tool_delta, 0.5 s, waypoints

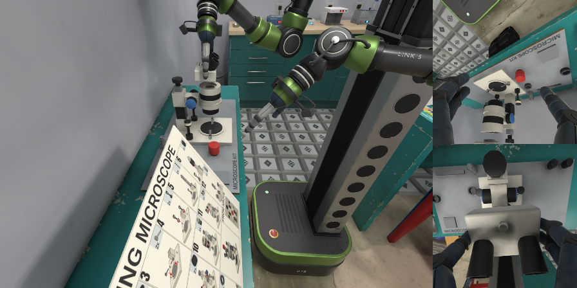R -38 228 713, -6 100 2, 1 -2 100, 93, tips 0 -56 145, 12 55 147, -12 55 147. L 129 319 522, -36 87 34, -68 0 -73, 110, tips 0 64 145, 12 -63 147, -12 -63 147. Base. Camera 1279, -1 62 79, 100 2 0

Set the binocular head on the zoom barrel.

R494492501502493504485t500539495i500468498m500469498 L500500500500500500501t500501500i500500500m500500500 B500500500
